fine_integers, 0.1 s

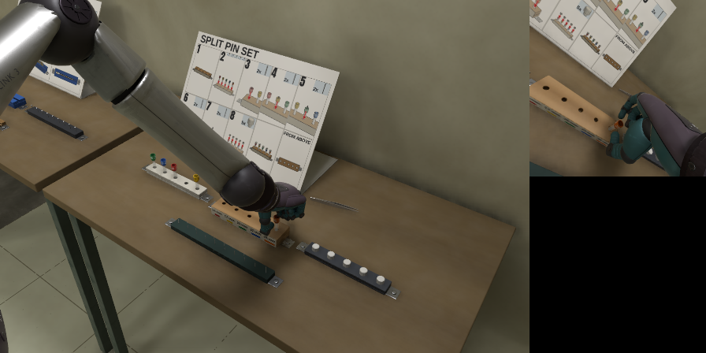R 659 107 43, 8 2 -100, 96 26 9, 15, tips 18 25 107, 17 67 108, 7 44 71, -10 41 63, -22 40 56. Base. Camera 181 -442 725, 50 62 -61, 78 -63 0
65853,10663,4281,18726,24491,1003,1529,1782,2528,10658,1745,6739,10762,674,4375,7067,-1017,4056,6268,-2178,4013,5634,0,0,0

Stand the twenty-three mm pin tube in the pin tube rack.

65842,10661,4291,18726,24488,996,1525,1743,2575,10637,1730,6830,10754,589,4379,7370,-1016,4027,6581,-2156,4017,5799,-19,-3,0
